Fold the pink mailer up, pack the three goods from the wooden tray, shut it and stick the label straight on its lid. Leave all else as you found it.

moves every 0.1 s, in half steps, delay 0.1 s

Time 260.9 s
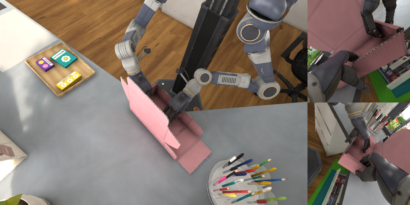C558 R509689375500600500567500426004t516548622i521566624m505567624r487567621l473566609e495668462 L542694356484597484570522568096t515512623i521394624m503408627r488394621l472397603e647658375

L501430502494500505500m501490499
R497518503 L503430497492500509500m500487498
L503430495489500512500m500489498
L506430492486500515500m500495499
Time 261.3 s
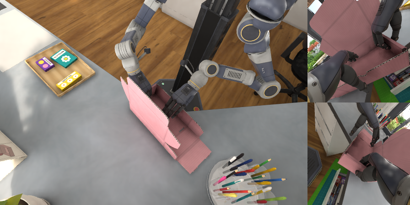C558 R509689375500600500567500426004t516548622i521566624m505567624r487567621l473566609e495668462 L543680355478595478569531566096t515512623i521394624m504396625r488394621l472397603e649657376

L508430491485500516500
R497514503 L511432488483500517500
R497512503 L514434485482500519500
R498508501 L517436485480500520500
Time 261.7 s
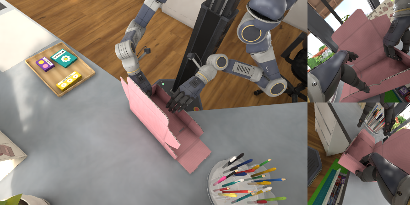C558 R509689375500600500567500426004t516548622i521566624m505567624r487567621l473566609e495668462 L545664352465588467563548561096t515512623i521394624m504394625r488394621l472397603e655652377

R498504501 L518444490482500519500
L512466495488500511500
hold
hold
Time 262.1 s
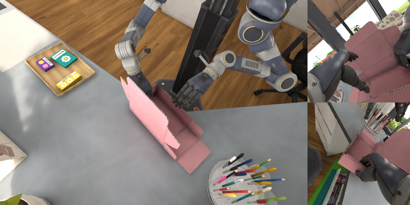C558 R509689375499600501567501426004t516548622i521566624m505567625r487567621l473566609e495667462 L547656350458581459559559556096t515512623i521394624m504394625r488394621l472397603e661648380

hold
hold
L500500500
hold
L500500500
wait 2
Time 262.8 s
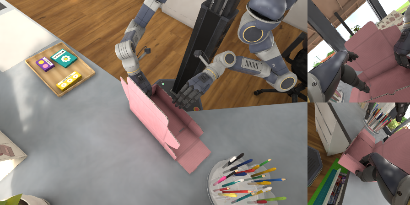C558 R509689375499600501567501426004t516548622i521566624m505567625r487567621l473566609e495667462 L547656350458581459559559556096t515512623i521394624m504394625r488394621l472397603e661648380

R495504504501500502500 Lt500496501i500508501m500504500r500505500l500504502
R490504506 Lt500495501i500509501m500505500r500506500
R479506513501498502500 Lt500495501i500508501m500505500r500505500l500505502
R472506519501496502500 Lt500493500i500506500m500505500r500506500l500505502
R463506527503496500500 Lt500494500i500506500m500505500r500506500l500505502
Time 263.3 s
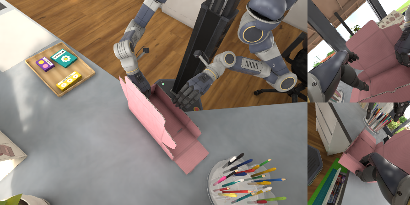C558 R506689377499600501568501427004t516548622i521567624m504567625r487566621l473565609e494667463 L547656349458581459559559556091t515507624i521403625m504399625r488399621l473405607e661648380

R457508533502496499500 Lt500494500i500505500m500505500r500506500l500506502
R449506536500494500500 Lt500494500i500506500m500505500r499506500l499505501
R444506539501492502500 Lt499494500i500506500m500505500r499506500l499503500
R438504541504492502500 L498500501t499494500i500506500m500505500r500506500l499500499
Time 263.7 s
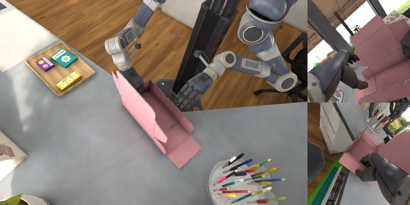C558 R496689383499600500571501430004t516548622i521567625m504567625r487566621l473565609e494667467 L547656350458581459559559556075t515499624i521411625m504405625r487408621l473416611e661647380

R435502544503492500500 Lt500494500i500506500m500505500r500506500l499497498
R435502544501492502500 Lt500494500i500506500m500505500r500506500
R436502543501490502500t502522488i500485496m500493497e475484517 Lt500495500i500505500m500505500r500505500l499496498
R435502544503490500500 Lt500495500i500505500m500505500r500505500l499492498
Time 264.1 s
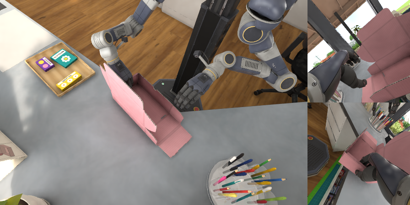C558 R482689392499600501576501435004t517548622i521568625m504567625r487566621l473565609e489665470 L546656349458581459559559556061t515492624i521419625m504412625r487415621l473417611e661648380

R432502547501492502500 Lt500495500i500505500m500505500r500505500
R438502544501492502500 Lt500495500i500505500m500505500r500505500
R445502540501492502500 Lt500496500i500505500m500505500r500505500
R451502535501492502500 Lt500496500i500505500m500505500r500505500
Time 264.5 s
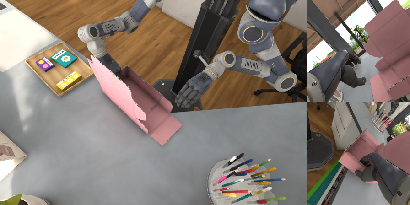C558 R468689401499600501580501440004t517548622i521568625m504567624r487566621l473565609e485662473 L546656349458581459559559556050t515486624i521425625m504418625r487421621l472410609e661647380

R454502530500494500500 Lt500496500i500505500m500505500r500505500
R463502525500496500500 Lt500496500i500504500m500505500r500505500
R470502521501496502500 Lt500497500i500504500m500505500r500505500
R481502514 Lt500497500i500504500m500505500r500505500
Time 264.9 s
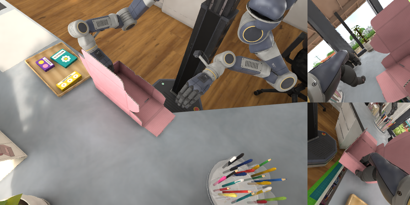C558 R459689407499600501583501444004t517548622i521568625m504567624r487566621l473565609e481659474 L546656349458581459559559556039t515481624i521430625m504424625r487428621l472410609e661647380

R489500509 Lt500497500i500504500m500505500r500504500
R495500507 Lt500497500i500505500m500505500r500504500
Lt500496500i500505500m500505500r500504500
Rt501522488m500493498 Li500505500m500505500r500504500
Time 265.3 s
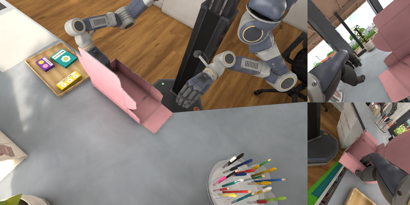C558 R457689409499600501583502444004t517548622i521568625m504567624r487566621l473565609e480658475 L546656349458581459559559556028t515477624i521437625m504431625r487434621l472410609e661647380

Lt500496500i500505500m500505500r500504500
Lt500496500i500505500m500505500r500504500
R500502500500498500500 Lt500496500i500504500m500505500r500504500
Lt500496500m500505500r500505500
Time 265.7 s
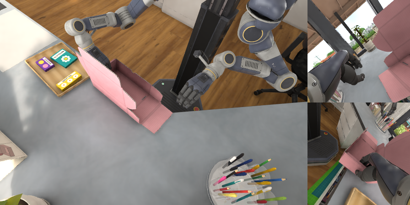C558 R457689409499600501583502444004t516548622i521568625m504567625r487566621l473565609e480658475 L546656350458581459559559556019t515473624i521442625m504437625r488438621l472410609e661647380

Lt500496500m500505500r500505500
Lt500496500m500505500r500503500
Lt500496500m500503500
Lt500496500
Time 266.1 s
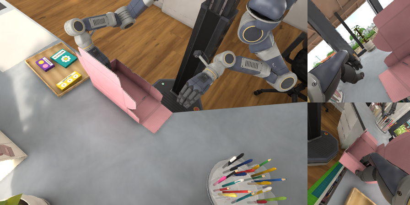C558 R457689409499600501583501445004t516548622i521568625m504566625r487565621l473565609e480658475 L546656350458581459559559556010t515469624i521444625m504443625r488443621l472410609e661647380

Lt500496500
Lt500496500
Rt500521488e494496505 Lt499496500i500505500m500505500r500505500
R503500500501494502500 Lt499496500
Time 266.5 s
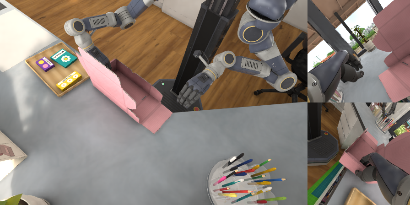C558 R457689409499600501583501445004t516548622i521568625m504566625r487565621l473565609e480658475 L546656350458581459559559556005t516464624i521444625m504444625r488443621l472410609e661648380

R503500500501488502500e484486503 Lt500496500i500505500m500505500r500505500
R501500502500488500500 Lt500496500r500503500
R501498502500488500500e484486503 Lt500496500
R501498502500486500500 Lt501495498i500504498m500502499
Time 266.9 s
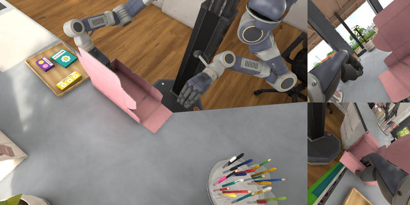C558 R457689409499600501587502451003t517548622i521568625m504566624r487564621l473565609e476655476 L546656349458581459559559556000t515460625i521448626m504449626r488449622l472410609e661648380

R501500502500486500500t499521489i499484495r500498500e483484502 Lt502486495i499509497m500504498
R503498503500488500500 Lt503475488i499515493m500507496l501501500
R503498503500490500500e489486502 Lt504471485i498518492m501508496
Lt504473486i497517492m501507496l501501500
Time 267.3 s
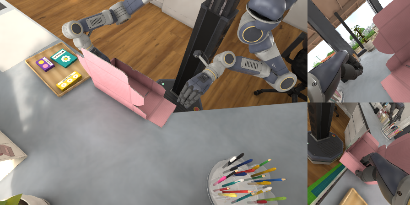C558 R457689409499600501592501461004t516548622i520568625m504566625r487564621l473565609e474652476 L546656350458581459559559556000t514453622i524452625m504451624r488449622l472411609e661648380

Li495514493l500502501
Lt504478488
hold
Ll500499500
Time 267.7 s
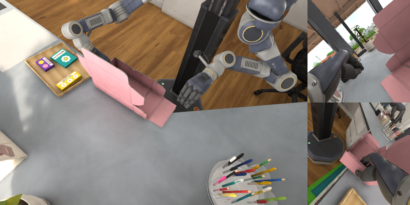C558 R457689409499600501592501461004t516548622i520568625m504566625r487563621l473565609e473652476 L546656349458581459559559556000t514452622i523451625m504451625r488450621l472412610e661647380

hold
R501498502 L503498503
Ll501499500
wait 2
R501498502t499513494i500490498m500497499 Lt504480489i496514493m501506496r500499500l500501500
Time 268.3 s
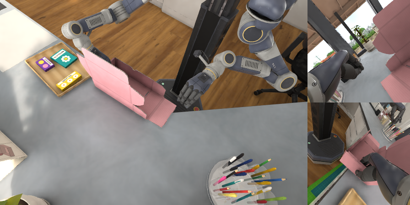C558 R457689409499600501592501461004t516548622i520568625m504566625r487563621l473565609e473652476 L547656350458581459559559556000t514452622i523451625m504451625r488450622l472411609e661647380

Rt500502499i500498500m500499500r500499500 Lt503490495i497507496m500502498r500497500l501510502
Rt500499500i500501500m500501500r500501500l500501500 Lt502504501i498498499m500496500r500496500l500520502
Rt500498500i500502500m500503500r500503500l500503500 Lt501511503i500493501m500494501r500496500l500522501
Rt500497500i500504500m500504500r500505500l500505500 Li500495500r500496500l500519498
Rt499491500i500506500m500506500r500507500l500507500 Li500497500
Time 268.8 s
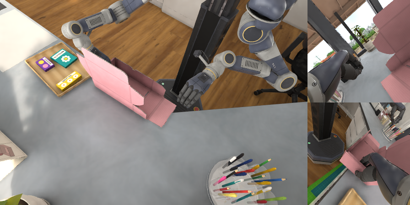C558 R457689409499600501592501461010t516545623i520571625m504569625r487566621l473568609e473652476 L547656350458581459559559556000t515459624i522444626m504445625r488445621l472436611e661647380

Rt499474501i500515500m500514500r500511501l500514500 Li499500500l500505498
Rt499467502i501521500m500520501r500518501l499520500 Li499500500
Rt499465501i501525500m500525500r500525501l500519498
Rt500469500m500522500r500522501l500518495
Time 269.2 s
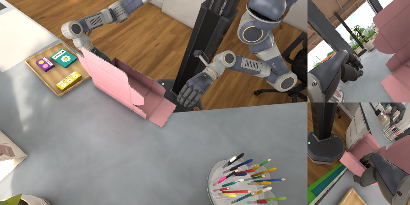C558 R457689409499600501592501461055t515518624i520589626m504586626r487582622l472587610e473652476 L547656350458581459559559556003t515462624i521444625m504444626r488443621l472441609e661647380

Rt500477499m500516500r500521499l500514493
Rt500485499i500505499
Ri500504499
hold
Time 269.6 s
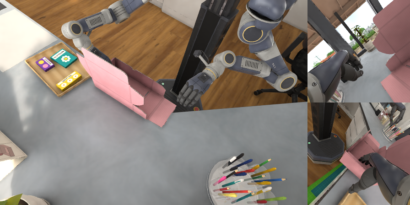C558 R457689409499600501592501461096t515489623i521606624m504606626r487607622l473600604e473652476 L547656350458581459559559556003t515462624i521444625m504444626r488443621l472441609e661647380

Rl499504498
hold
hold
hold
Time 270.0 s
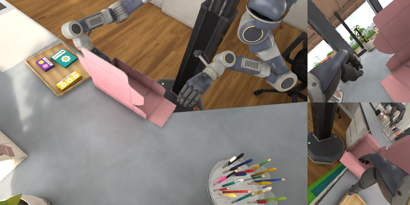C558 R457689409499600501592501461096t515488623i521606624m504606626r487607621l472604602e473652476 L547656350458581459559559556003t515462624i521444625m504444626r488443621l472441609e661647380

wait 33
R506500498501502502500
R510500494503506503500
R516498488504510505500
R519496486507512508500
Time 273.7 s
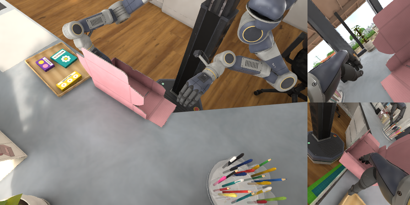C558 R459689408498600503591503458096t515488623i521606624m504606626r487607621l472604602e474653476 L547656350458581459559559556003t515462624i521444625m504444626r488443621l472441609e661647380

R521498482508514509500
R523500480507514508500
R524500482508514506500
R519502486505512506500
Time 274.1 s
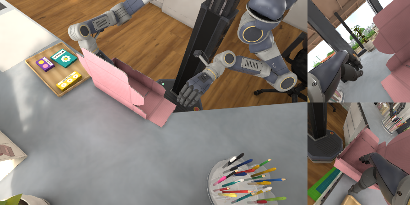C558 R463689404492599509586511450096t515488623i521606624m504606626r487607621l472604602e475654474 L547656350458581459559559556003t515462624i521444625m504444626r488443621l472441609e661647380

R512514492503506503500
R506524495501502502500
R505524496
R503520497
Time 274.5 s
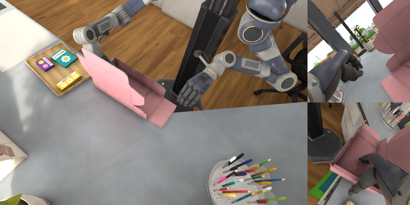C558 R465693402491599512583515446096t515488623i521606624m504606626r487607621l472604602e477656473 L547656350458581459559559556003t515462624i521444625m504444626r488443621l472441609e661647380

R500516500
R500518503
R498522501m500501500
R498524501t500503501
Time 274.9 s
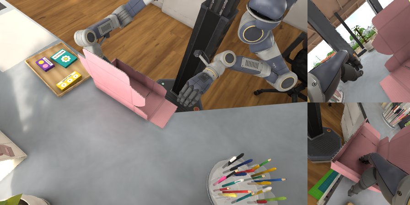C558 R465694402491599511583514446096t515486622i521606624m504606625r487607621l472604602e478656473 L547656350458581459559559556003t515462624i521444625m504444626r488443621l472441609e661647380

R501524502
Rt500504501
hold
hold
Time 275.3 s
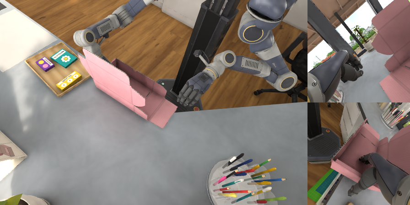C558 R465694401492599509583511446096t515487623i521606624m505606624r487607621l472604602e478656474 L547656350458581459559559556003t515462624i521444625m504444626r488443621l472441609e661647380

Rt500502501
Rm499501502
L499500498
L497500497
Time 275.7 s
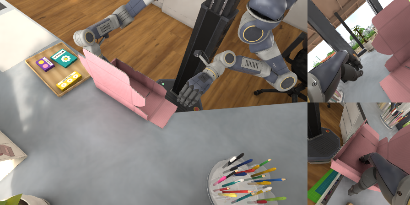C558 R465694402493599509583511446096t515487623i521606624m505607624r487607621l472604602e478656474 L547656350458581459559559556003t515462624i521444625m504444626r488443621l472441609e661647380

Rm499500503
hold
Rt500504501m498500503
Rm498500502
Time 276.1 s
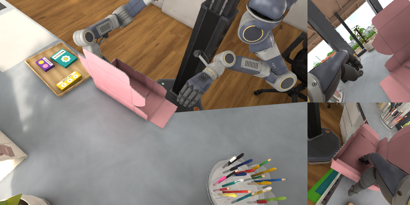C558 R465694402493599508583510446096t515488623i521606624m505606625r487607621l472604602e478656474 L546656350458581459559559556003t515462624i521444625m504444626r488443621l472441609e660648379

L500500497501500502500
L500498497500498503500
Rt500501500 L498498494500498506500
L495496494499498508500e500508518
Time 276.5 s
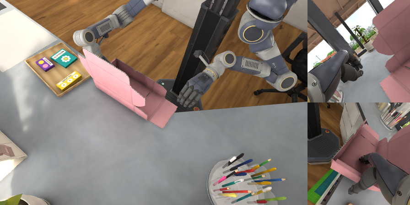C558 R465694401493599508583510446096t515490623i521606624m504606626r487607621l472604602e478657474 L547656349457580458557560556003t515462624i521444625m504444626r488443621l472441609e661648381

Rm498502501 L495494491498498510500e500512530
L494490490498498513500e500512537
Rt500500499 L492488488498498515500e499512541
Rt500501500m498503501 L492488485496498517500e497514548
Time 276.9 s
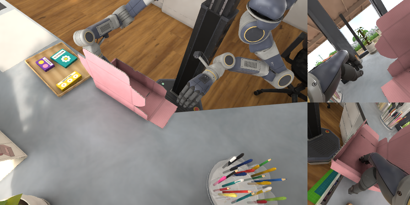C558 R465694401493599508583510446096t515490623i521606624m504605625r487607621l472604602e478657474 L545654347451576457551565556003t515462624i521444625m504444626r488443621l472441609e661651388

Rt500502500 L492486485495498518500e494516553
L491484487493500519500e488518559
Rm498503501 L489484488490500519500e483520560
Rm498504501 L489482488490502519500e476522561
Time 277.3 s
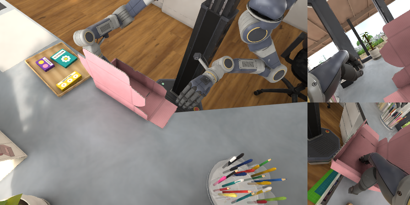C558 R465694401493599508583510446096t515492623i521606624m504605625r487607621l472604602e478657474 L543650344441566453540574553003t515462624i521444625m504444626r488443621l472441609e658655401

L487484488490504519500e469522562
L486484491489506518500e464522559
L483486493488508513500e460522557
Rm498504501 L483490493488510511500
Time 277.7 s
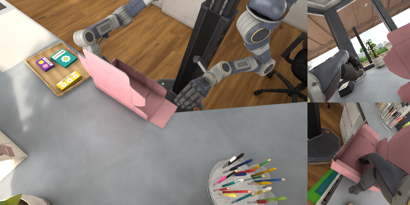C558 R465694401493599508583510446096t515492623i521606624m504606625r487607621l472604602e478657474 L540646342431553450531584545003t515462624i521444625m504444626r488443621l472441609e650660414

L482494495488510508500
Rm498504501 L480498496488512505500
Rm498505501 L480504496490514501500e443520532
Rt501500500 L482510495492516499500e439520527
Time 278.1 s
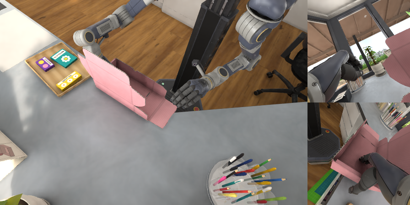C558 R465694402493599508583510446096t515492623i521606624m504606625r487607621l472604602e478657474 L535644341424544452531589533003t515462624i521444625m504444626r488443621l472441609e638664423

L484518490493516495500e439518519
L485524489495514491500e443516511
L488528489497514487500e445516504
L492532488500514484500e449516497
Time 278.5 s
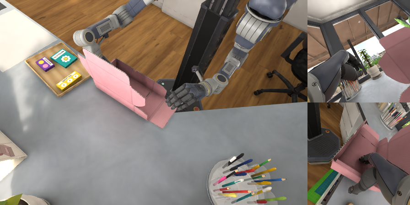C558 R465694402493599508583510446096t516492623i521606624m504606625r487607621l472604602e478657474 L531649340422547459540588525003t515462624i521444625m504444626r488443621l472441609e625668426

L498538486501514483500e454514493
L504540483503512482500e458512489
Rm498505500 L507540481505510482500e464510486
L511540482507508481500e468508485
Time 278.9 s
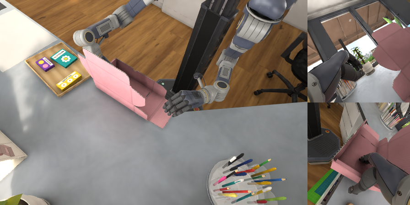C558 R465694402493599508583510446096t516492623i521606624m504606625r487607621l472604602e478657474 L532657337425557466552582522003t515462624i521444625m504444626r488443621l472441609e615671423

Rt499500500m498506500 L514538485507506481500
L515536484507506483500e478508484
L517532485508504485500
Rm498505501 L516528488507502486500
